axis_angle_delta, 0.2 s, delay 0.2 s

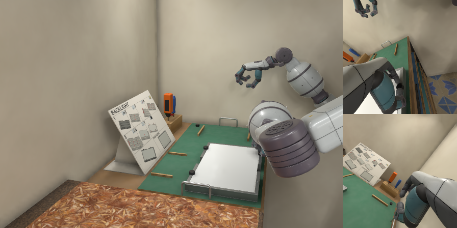R 586 -482 273, 37 3 -93, 92 8 37, 6, tips 24 39 133, 26 77 136, 9 54 93. L 470 -126 46, 0 0 -100, -38 93 0, 8, tips 25 -37 133, 27 -76 135, 9 -55 79. Base. Camera 444 1195 599, 30 -91 -28, -95 -31 -1

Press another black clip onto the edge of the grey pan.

right position: 0.0 0.0 0.0; thumb: 0.0 0.0 0.0; index: 0.0 -0.1 0.0; middle: 0.0 0.0 0.0
left position: 0.0 0.0 -0.2; gripper: 1.5; thumb: 0.0 0.4 0.0; index: -0.1 -0.5 0.0; middle: 0.0 0.0 0.0
base: 0.0 0.0 0.0
